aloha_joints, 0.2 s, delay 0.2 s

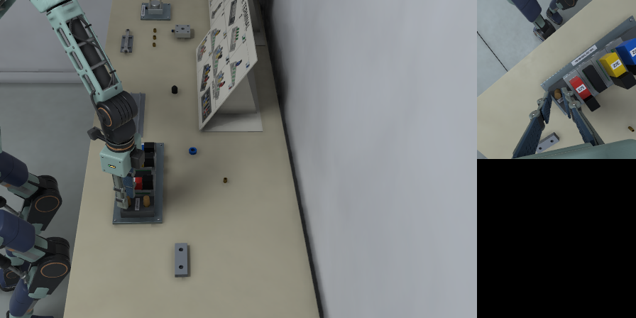R joints 20 35 -27 110 23 40 156, 373 -305 75, -1 0 -100, 60 80 -1, 27. Torso joints 331. Camera 274 -1237 1157, 27 65 -71, 94 -32 7
[0.344, 0.615, -0.472, 1.925, 0.404, 0.703, 2.727, 0.19, 0.331]

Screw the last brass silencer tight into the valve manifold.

[0.269, 0.439, -0.571, 1.950, 0.303, 0.841, 2.779, 0.48, 0.331]
